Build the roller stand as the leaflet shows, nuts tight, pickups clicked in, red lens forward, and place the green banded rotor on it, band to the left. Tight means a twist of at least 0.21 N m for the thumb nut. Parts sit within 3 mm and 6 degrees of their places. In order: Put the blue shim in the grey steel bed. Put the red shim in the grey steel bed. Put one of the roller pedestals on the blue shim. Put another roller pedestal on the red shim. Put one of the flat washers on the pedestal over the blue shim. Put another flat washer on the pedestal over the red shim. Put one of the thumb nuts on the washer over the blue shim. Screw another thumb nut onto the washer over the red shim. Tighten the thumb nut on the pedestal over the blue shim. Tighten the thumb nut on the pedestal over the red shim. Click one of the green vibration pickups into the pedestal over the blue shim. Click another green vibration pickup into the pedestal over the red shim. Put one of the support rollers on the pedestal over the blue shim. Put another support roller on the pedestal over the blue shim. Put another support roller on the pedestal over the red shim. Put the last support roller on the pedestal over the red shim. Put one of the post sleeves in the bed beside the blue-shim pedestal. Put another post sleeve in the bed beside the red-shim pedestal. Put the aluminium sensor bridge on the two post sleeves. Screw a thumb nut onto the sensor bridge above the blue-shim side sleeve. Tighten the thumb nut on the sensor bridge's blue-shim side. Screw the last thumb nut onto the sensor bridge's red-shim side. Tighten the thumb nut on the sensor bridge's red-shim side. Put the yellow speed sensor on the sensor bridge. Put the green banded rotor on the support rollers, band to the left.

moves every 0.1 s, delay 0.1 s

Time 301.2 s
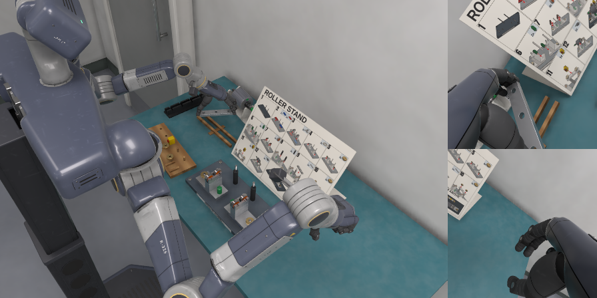C546 R552691373500600500580500561037t515521624i524573625m506573625r490541566l478539560e479689329 L492743527498600499400498500096t515522618i521387620m505388622r488393622l472395602e390711529

L515500459499519500500e519494502
L515500458499519500500e521495501
L515499458499519500500e523494500
L514499458499518500500e525493499
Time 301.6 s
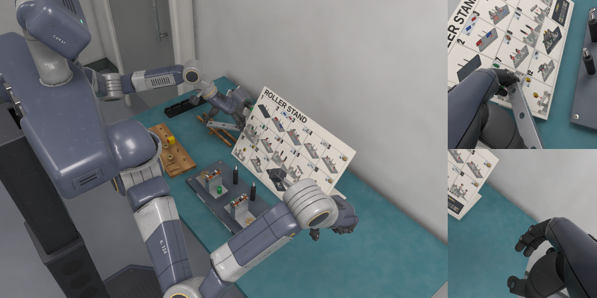C546 R552691373500600500580500561037t515521624i524573625m506573625r490541566l478539560e479689329 L499743509497600498404497529096t515522618i521387620m505388622r488393622l472395602e399708529

L514499458498518500500
L514499459499519500500
L515499459499519500500
L515499458499519500500
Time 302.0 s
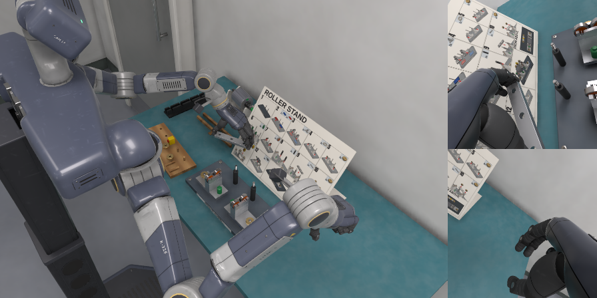C546 R552691373500600500580500561037t515521624i524573625m506573625r490541566l478539560e479689329 L505743491495600498417497555096t515522618i521387620m505388622r488393622l472395602e412705527

L514499458499519500500
L514499459499519500500
L513501460499518500500e533488484
L512506463499516500500e530489483
